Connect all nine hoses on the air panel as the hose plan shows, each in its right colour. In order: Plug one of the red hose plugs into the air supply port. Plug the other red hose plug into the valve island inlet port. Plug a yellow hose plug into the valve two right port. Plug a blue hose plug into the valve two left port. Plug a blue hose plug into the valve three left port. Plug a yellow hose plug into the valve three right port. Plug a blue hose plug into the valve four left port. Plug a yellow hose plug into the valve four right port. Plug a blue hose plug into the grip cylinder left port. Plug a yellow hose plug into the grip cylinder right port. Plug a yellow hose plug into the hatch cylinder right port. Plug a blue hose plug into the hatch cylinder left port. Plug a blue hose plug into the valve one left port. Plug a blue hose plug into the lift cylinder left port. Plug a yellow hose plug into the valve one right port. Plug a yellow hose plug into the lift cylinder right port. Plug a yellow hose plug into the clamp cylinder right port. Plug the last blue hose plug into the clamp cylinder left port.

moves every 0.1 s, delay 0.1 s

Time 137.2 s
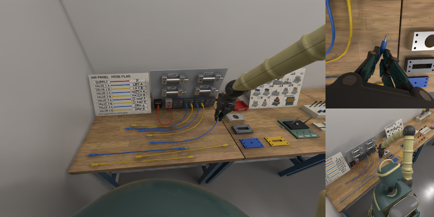C544 R591633367502599510597500475012e607479291 E506543

R490499530501482500500
R492499529501484500500
R494500527501488500500
R495500523501494500500e508514511
R497500517
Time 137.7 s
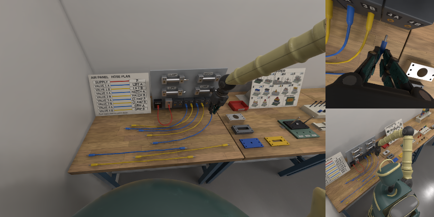C544 R586633382499599511600500505012e614488298 E506543

R499500510
hold
R499499501
hold
hold
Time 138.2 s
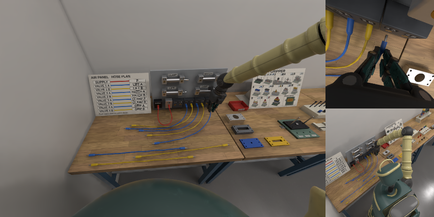C544 R586633388499599512600500507012e615491300 E506543

hold
R500500500
R500500502
R500500503499500500500
R499500504
R499500504
hold
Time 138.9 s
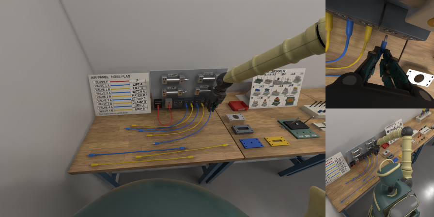C544 R586633389499599511600500507012e615492301 E506543

R500500502
R500500502
R499500502
R499500502
R499499502
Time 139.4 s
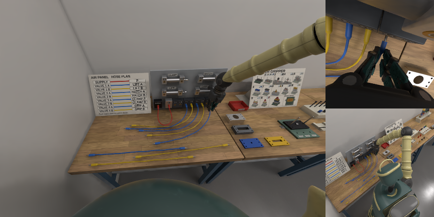C544 R585633390499599511600500507012e615493302 E506543

R499500503
R500500503
R500500500
hold
hold
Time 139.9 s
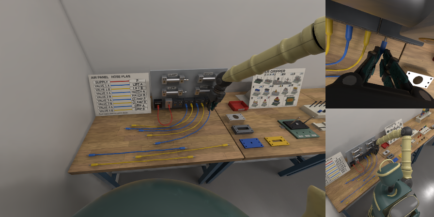C544 R585633391499599511600500507012e615493302 E506543

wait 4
R499500500
R499500501
R499500502500499500500
R499500503
R499500504
R499500504
R499500504
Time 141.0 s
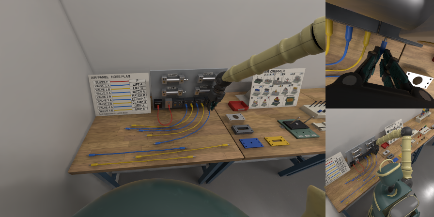C544 R585633392499599511600500507012e615493303 E506543

R499500504
R499500504
R499500505
R499500505
R499500505
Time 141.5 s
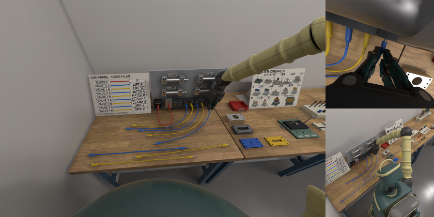C544 R585633393499599511600500507012e615494304 E506543

R499500506
R499500507
R498500507
R498500508
hold
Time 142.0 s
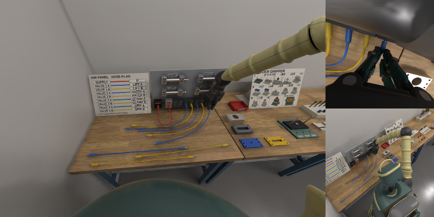C544 R585633393499599510600500507012e615494304 E506543

hold
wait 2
R499500502
R499500499
R499500497
R499500496
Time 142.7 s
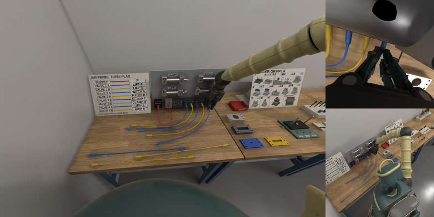C544 R585633393499599511600500507012e614494304 E506543

hold
hold
hold
R499500498499500500515
R499500500499500500512
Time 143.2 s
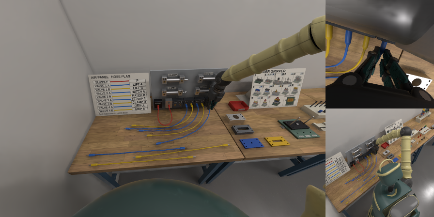C544 R585633393499599512600500507012e614493303 E506543

R499499502
hold
hold
hold
R499498500
R499497499
